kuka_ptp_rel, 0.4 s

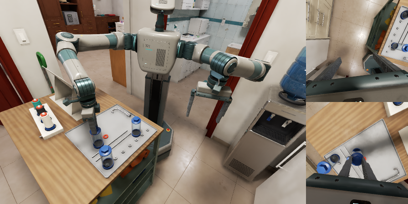R joints 98 29 -112 83 -81 73 -64, 688 -182 143, 0 -1 -100, -90 -44 0, 37. L joints 94 55 -78 103 -85 104 -131, 587 346 297, 0 0 -100, 0 -100 0, 128. Torso joints 755. Base. Camera 1125 201 727, -79 -15 -60, -24 97 8

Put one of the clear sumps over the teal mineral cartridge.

R: PTP_REL {A1 1.03, A2 0.43, A3 0.49, A4 0.62, A5 0.45, A6 0.67, A7 0.11}
R: GRIP(30.7)
L: PTP_REL {A1 0.01, A2 0.03, A3 0.01, A4 0.06, A5 0.01, A6 0.00, A7 0.03}
